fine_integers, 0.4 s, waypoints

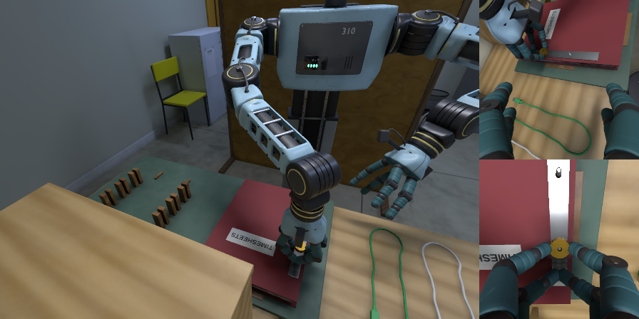R 588 -74 53, 0 0 -100, 23 97 0, 17, tips 19 -16 130, 19 18 131, -19 5 126, -19 -5 127. L 476 81 140, 33 -60 -73, -93 -5 -37, 112, tips 18 66 131, 19 -66 131, -19 -67 131, -19 66 131. Base. Camera 901 -129 519, -80 -17 -57, -18 98 -5
58776,-7391,5335,-3657,-31162,39,1719,1887,-1580,13007,1857,1759,13105,-1857,474,12632,-1857,-487,12665,47633,8123,13975,18781,-20398,10523,11170,1830,6648,13133,1857,-6602,13108,-1857,-6659,13089,-1857,6617,13100,0,0,0

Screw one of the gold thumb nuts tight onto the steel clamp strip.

58792,-7602,5357,-5428,-30962,133,218,1916,1199,11526,1857,-2601,10117,-1857,-2281,10627,-1857,2294,10653,47664,8121,13958,18789,-20415,10520,11170,1833,6642,13137,1857,-6639,13094,-1857,-6653,13095,-1857,6637,13093,3,-1,-1
